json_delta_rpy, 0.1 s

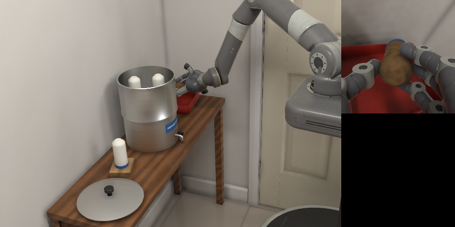R 794 -214 765, 86 -25 -44, -14 -95 26, 44, tips 0 -37 176, 30 11 178, 0 31 178, -30 11 177. Base. Camera -245 1401 1640, 50 -73 -47, -84 -53 -7

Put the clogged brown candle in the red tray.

{"arm": {"position": {"x": -0.1, "y": 0.1, "z": -6.6}, "grip": 0.19}}
